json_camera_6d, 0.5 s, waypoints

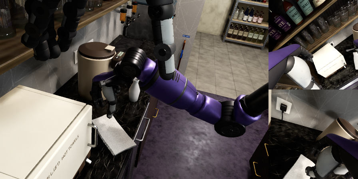R -142 90 1061, -9 85 52, -61 -46 65, 64, tips 26 37 218, 41 127 220, 11 127 219, -17 71 116, -37 69 105. L -40 -61 386, -12 83 54, 95 25 -17, 168, tips 26 18 216, 37 -182 218, 7 -183 219, -22 -184 213, -49 -181 180. Camera 1671, 12 -83 -54
{"right": {"position": [-0.142, 0.090, 1.061], "rotation": [-0.790, 0.255, -0.558, -0.607, -0.457, 0.650], "gripper": 0.064, "thumb": [0.026, 0.037, 0.218], "index": [0.041, 0.127, 0.220], "middle": [0.011, 0.127, 0.219], "ring": [-0.017, 0.071, 0.116], "little": [-0.037, 0.069, 0.105]}, "left": {"position": [-0.040, -0.061, 0.386], "rotation": [0.275, -0.496, 0.823, 0.954, 0.247, -0.170], "gripper": 0.168, "thumb": [0.026, 0.018, 0.216], "index": [0.037, -0.182, 0.218], "middle": [0.007, -0.183, 0.219], "ring": [-0.022, -0.184, 0.213], "little": [-0.049, -0.181, 0.180]}}

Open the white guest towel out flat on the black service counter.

{"right": {"position": [-0.122, 0.111, 1.022], "rotation": [-0.343, 0.472, -0.812, -0.935, -0.258, 0.244], "gripper": 0.065, "thumb": [0.027, 0.036, 0.217], "index": [0.042, 0.128, 0.220], "middle": [0.011, 0.128, 0.219], "ring": [-0.018, 0.071, 0.115], "little": [-0.037, 0.069, 0.104]}, "left": {"position": [-0.040, -0.061, 0.386], "rotation": [0.275, -0.497, 0.823, 0.954, 0.248, -0.169], "gripper": 0.168, "thumb": [0.026, 0.018, 0.216], "index": [0.037, -0.182, 0.218], "middle": [0.007, -0.183, 0.219], "ring": [-0.022, -0.184, 0.213], "little": [-0.049, -0.181, 0.180]}}
